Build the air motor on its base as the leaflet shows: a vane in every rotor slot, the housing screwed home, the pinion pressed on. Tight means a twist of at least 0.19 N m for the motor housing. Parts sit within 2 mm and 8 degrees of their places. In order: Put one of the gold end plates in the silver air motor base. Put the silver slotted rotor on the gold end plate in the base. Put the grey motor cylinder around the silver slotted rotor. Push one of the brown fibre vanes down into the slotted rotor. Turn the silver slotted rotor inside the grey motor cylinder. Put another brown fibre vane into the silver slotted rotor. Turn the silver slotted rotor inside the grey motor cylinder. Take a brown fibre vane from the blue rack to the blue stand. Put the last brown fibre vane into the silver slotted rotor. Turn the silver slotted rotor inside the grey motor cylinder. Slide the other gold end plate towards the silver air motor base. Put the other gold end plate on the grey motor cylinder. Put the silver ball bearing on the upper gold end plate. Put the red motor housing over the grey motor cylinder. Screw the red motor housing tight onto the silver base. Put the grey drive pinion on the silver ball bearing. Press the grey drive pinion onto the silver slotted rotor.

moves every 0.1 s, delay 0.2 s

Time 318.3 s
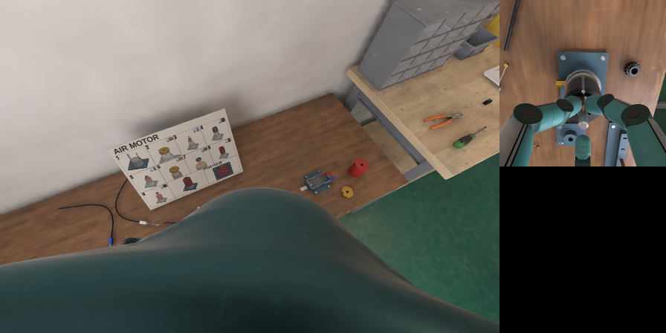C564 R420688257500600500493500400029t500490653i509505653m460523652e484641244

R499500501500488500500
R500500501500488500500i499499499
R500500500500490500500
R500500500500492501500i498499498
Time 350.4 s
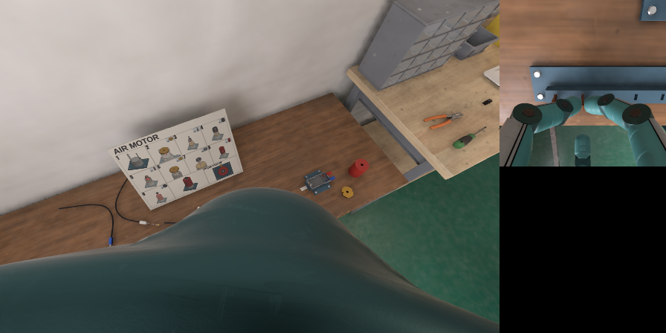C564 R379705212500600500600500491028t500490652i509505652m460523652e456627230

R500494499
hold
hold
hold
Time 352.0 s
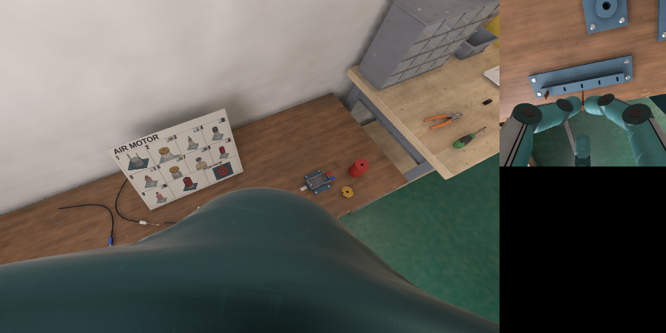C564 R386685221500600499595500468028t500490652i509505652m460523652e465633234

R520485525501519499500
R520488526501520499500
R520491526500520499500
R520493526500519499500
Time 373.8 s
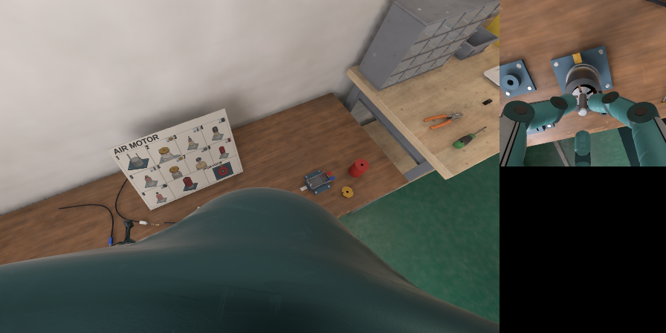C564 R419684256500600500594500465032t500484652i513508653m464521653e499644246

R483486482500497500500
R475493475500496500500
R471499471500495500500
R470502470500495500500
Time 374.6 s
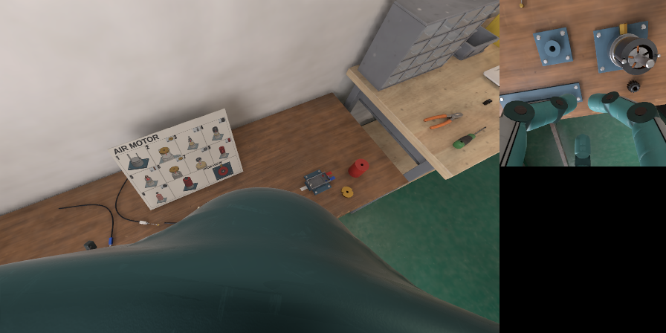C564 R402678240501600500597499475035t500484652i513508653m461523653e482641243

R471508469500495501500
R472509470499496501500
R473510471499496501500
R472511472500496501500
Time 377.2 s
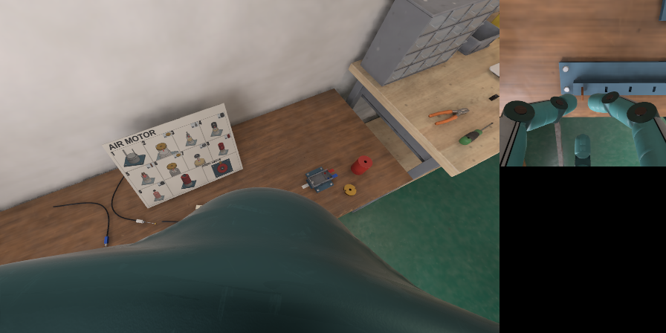C564 R372693208500600500600500491035t500484652i513508653m461523653e450622227

R500507500
R499508500
R499508500
R500508501
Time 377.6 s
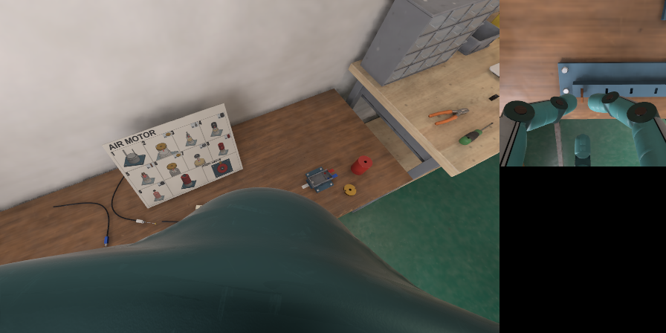C564 R372695208500600500600500491035t500484652i513508653m461523653e450621227

R501508501
hold
R500502500
hold
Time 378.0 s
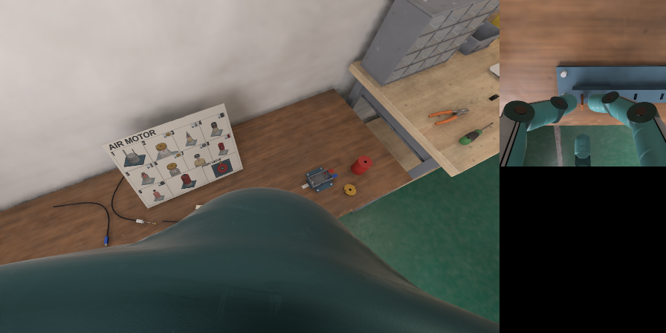C564 R371698208500600500600500491035t500484652i513508653m461523653e449620227

hold
Rt500506500i495497500
hold
hold
hold
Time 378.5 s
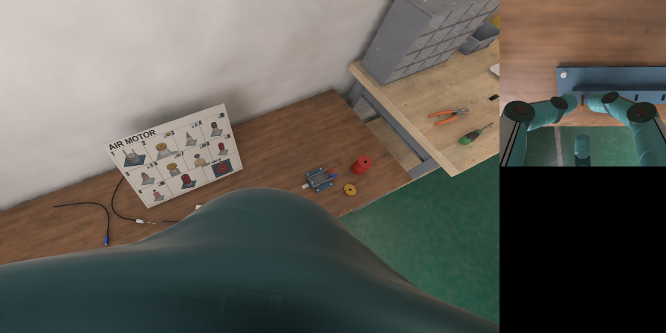C564 R371698208500600500600500491034t500485652i513507653m461523653e448620227

hold
hold
Ri500500499
hold
Rt500501501i499500498
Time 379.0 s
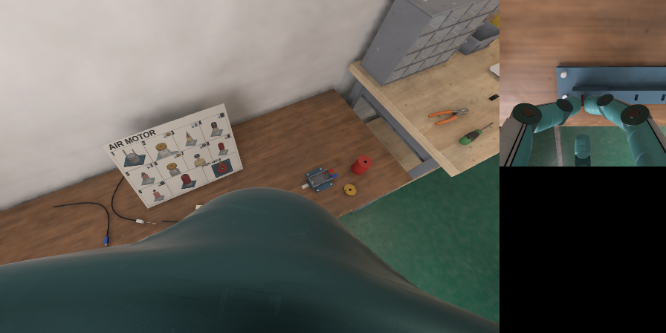C564 R371698208500600500600500491028t500489652i509505653m461523653e448620227

hold
Ri499500500
Rt500501499
R500499500t500501498i498499501
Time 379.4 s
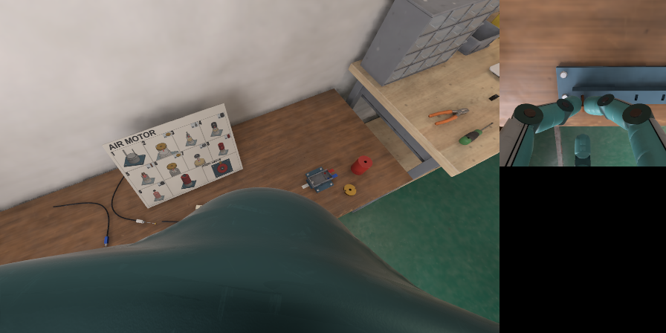C564 R371698208500600500600500491028t500490653i509505651m461523653e448620227

R500496500t500501497
R500492500t500500498i498499501
R501487500t500499499i498499500
R502482500t500499501i499499499
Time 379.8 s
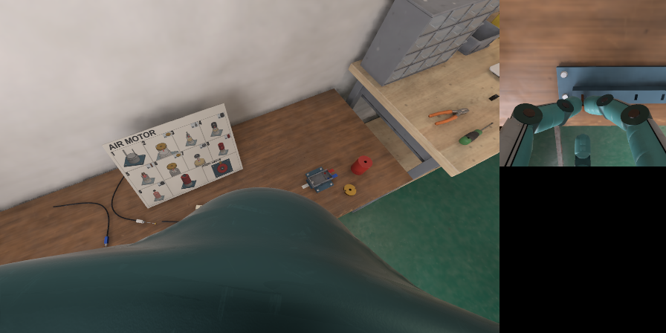C564 R371698208500600500600500491027t500490652i509505653m461523653e449620227

R502476501t500500502i500500499
R503472503500501500500t500504501i503502500
R511473512500506500500t500505500i505503500
R519476520500510499500t500504500i505503500
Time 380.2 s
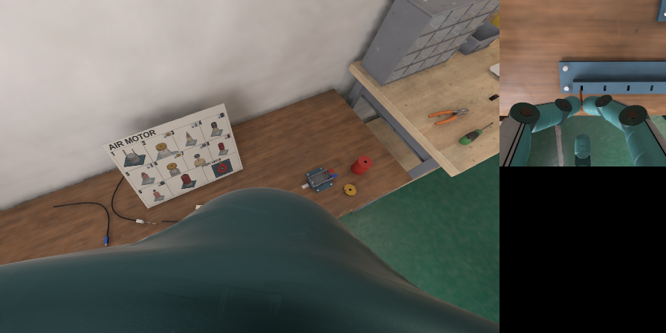C564 R372690208500600500600500491028t500489652i508505653m461523653e451623228

R524479525500512499500t500501500i501501499
R525480526500513499500t500498500i498499500
R526482527500514499500t500497500i497498500
R526483526500514499500
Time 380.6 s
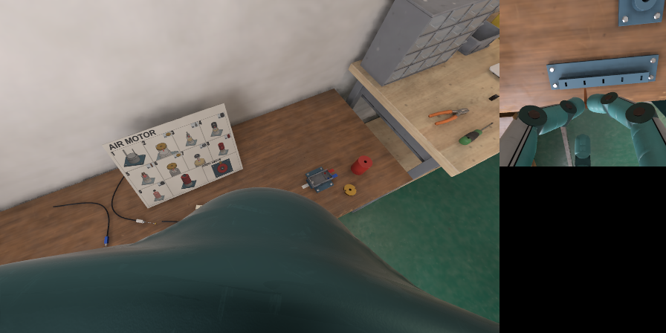C564 R378680215500600500598500480028t500493653i513507653m461523653e458629231

R527485527501514500500i498499500
R527487527501515500500t500499500
R528490528500516499500
R528492529500517499500
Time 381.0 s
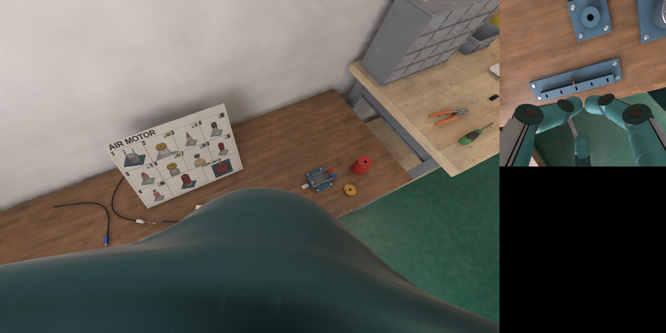C564 R389673226500600499592500461028t500490653i510506653m461523653e467634235

R530493529501517499500
R530493530501517499500
R529492530500517499500
R528493530500517499500
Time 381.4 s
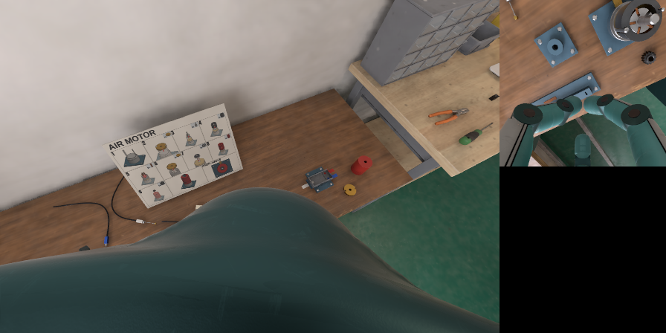C564 R401669237499600499581500441028t500490653i509505653m461523653e474638239

R526495529500518499500
R525498528501519499500
R524501525501519499500
R523504523501518500500
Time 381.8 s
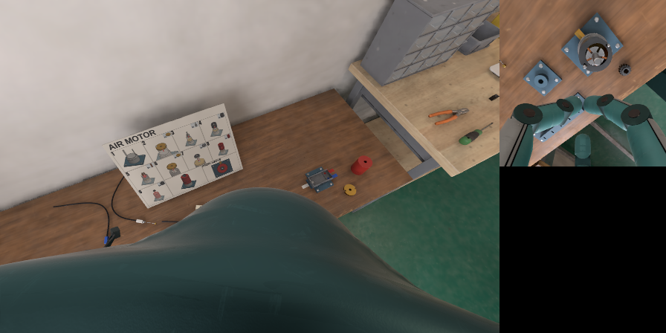C564 R412666250500600499564499423028t500490653i509505653m461523653e481641243

R516510516500516500500
R508515509500515499500
R502516502500512499500
R498514499501509500500
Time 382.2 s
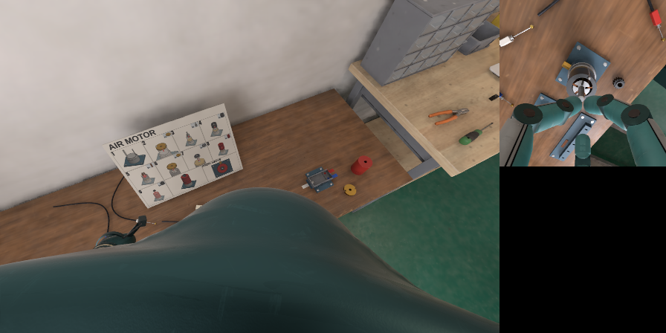C564 R421668259499600499542500409028t500490653i509505653m461523653e487642245

R498511498501506500500
R499508498500503500500
hold
R500501499500500500500
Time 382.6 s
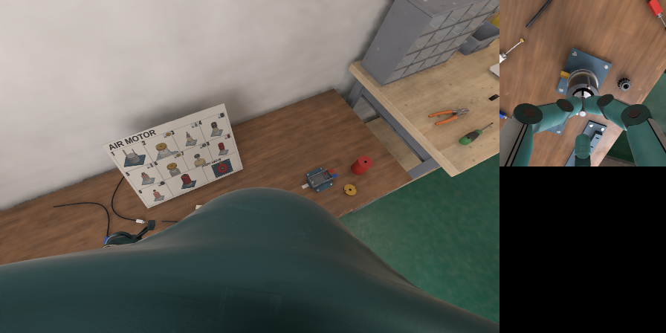C564 R421674259500600500529500404028t500490653i509505653m461523653e487642245

hold
hold
R499496500
R499491500500498500500
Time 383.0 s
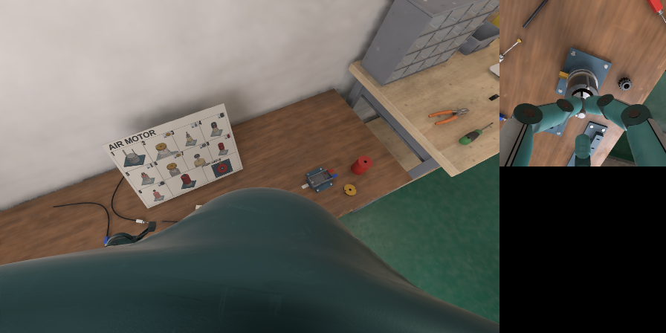C564 R421675259500600500528500404028t500490653i509505653m461523653e487642245

R497486498500495500500
R495484495500491500500
R489489488500487500500
R483496482500483500500
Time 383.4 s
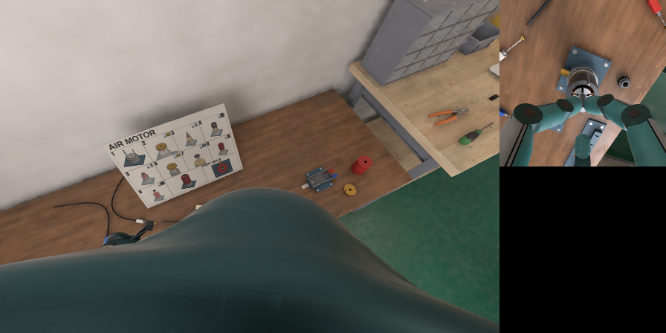C564 R421672258500600500531500405028t500490653i509505653m461523653e486642245

R480501479500482500500
R480503479500481500500
R481503480500481500500
R481503480499481500500
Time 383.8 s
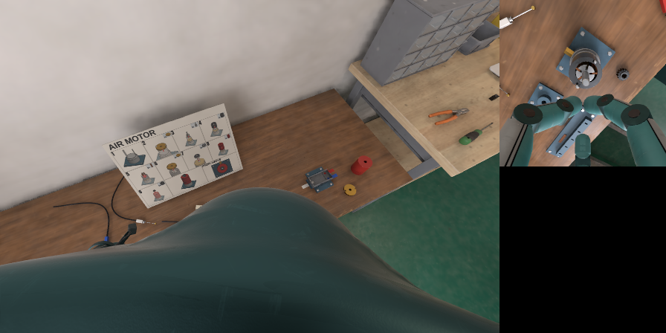C564 R415669252500600500551500414028t500490653i509505653m461523653e482641243

R481503479499482500500
R480503479500482501500
R479505480500481501500
R477507479499481501500
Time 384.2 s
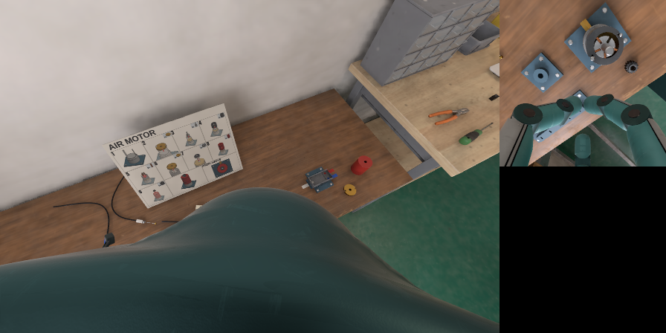C564 R407670244501600500572499430028t500490653i509505653m461523653e478640241

R476511477499482500500
R474514475500483500500
R475517474500483501500
R475518474499483501500
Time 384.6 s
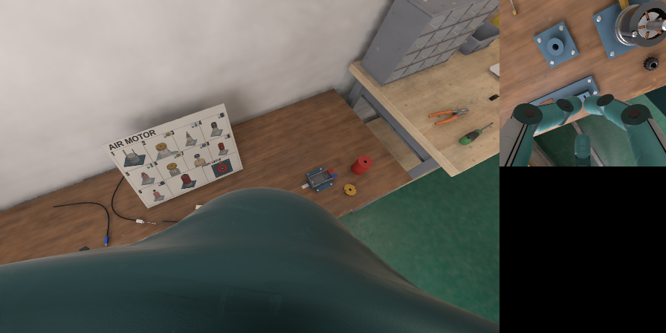C564 R397673235501600500588499452028t500490653i509505653m461523653e473638239

R476518474499484501500
R476518474500484501500
R479520477500485501500
R482523481499488501500
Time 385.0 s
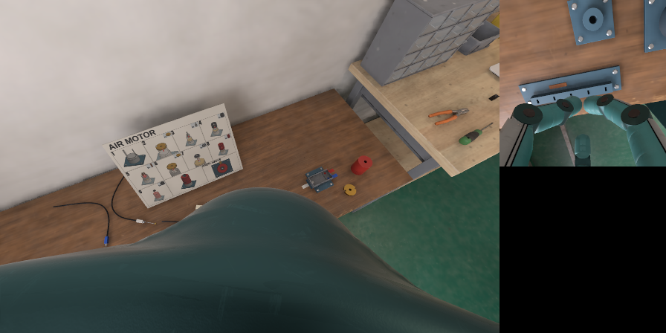C564 R387681224501600500597499474028t500490653i509505653m461523653e466634236

R489524489499493501500
R496522496
R501517500
R501510501
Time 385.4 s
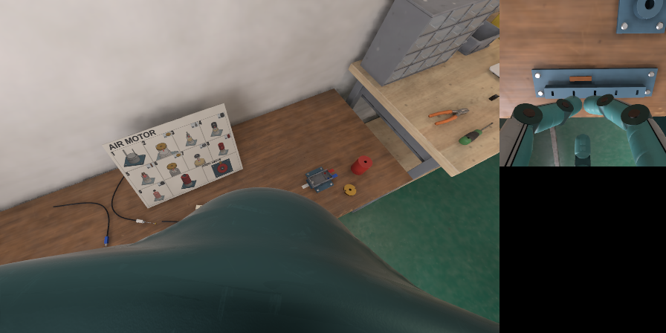C564 R380690216501600500600499491028t500490653i509505653m461523653e460630233

R501505501
R500502501500500500500
hold
hold
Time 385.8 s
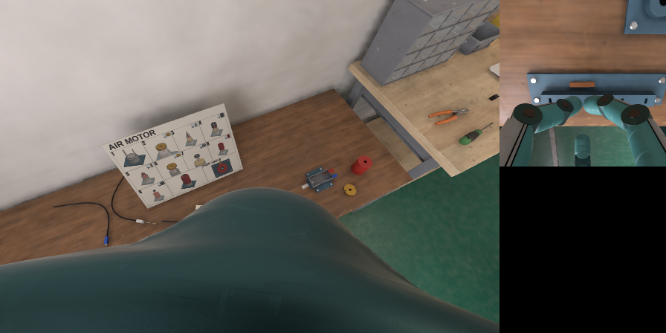C564 R380695216500600500600500491028t500490653i509505653m461523653e460630233

Rt500494499i505503500
hold
Rt500494499
Rt500493500i505503500
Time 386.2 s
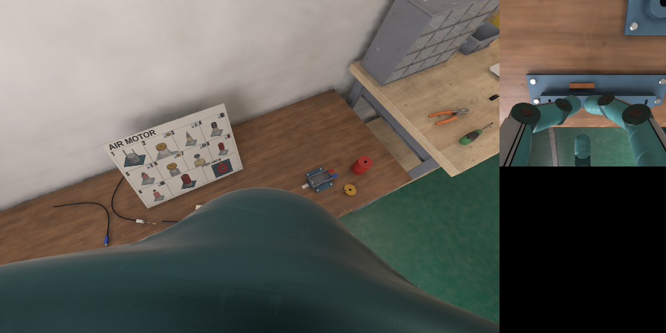C564 R380695216500600500600500491031t500487652i511506653m461523653e460630233

Rt500491500i505503499
Rt500490501i505503499
Rt500492501i505503500
Ri506504501
